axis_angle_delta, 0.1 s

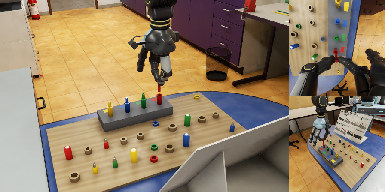R 648 -393 149, 5 -5 -100, 79 -62 7, 4, tips 0 -16 175, 30 95 176, 0 12 177, -30 95 176. Camera 254 378 566, 44 -75 -49, -87 -49 -3

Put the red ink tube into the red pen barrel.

position: 0.0 0.0 -0.7; rotation: -0.25 0.97 0.02 0.7; gripper: 0.0; thumb: 0.0 0.7 -0.2; index: 0.0 0.0 0.0; middle: 0.0 -0.9 -0.4; ring: 0.0 0.0 0.0
